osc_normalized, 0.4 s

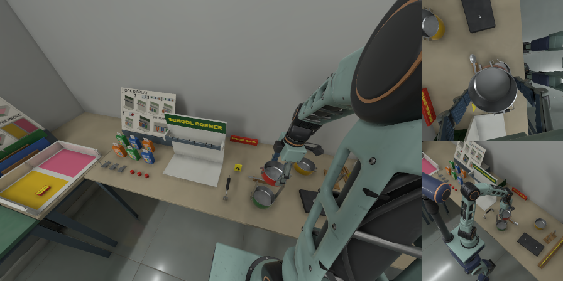R 410 -27 228, 1 0 -100, -99 -12 -1, 105. Base. Camera 0 156 740, 70 19 -69, 25 -97 0

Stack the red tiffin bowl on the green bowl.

[-0.135, 0.036, -0.009, -0.006, 0.001, 0.037, -0.35, 0.000, 0.000, 0.000]
